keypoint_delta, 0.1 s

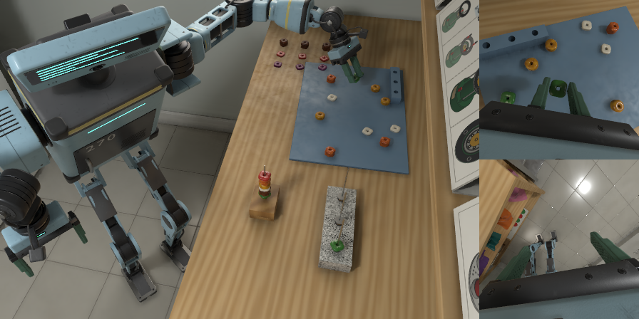R -421 812 454, 0 100 0, -78 0 -62, 110. L 351 968 1192, 42 82 -40, -69 0 -72, 33. Base. Camera 1055, -3 76 65, 100 4 0

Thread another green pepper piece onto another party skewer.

R500500500 L490461460509502509495502498 B500500500
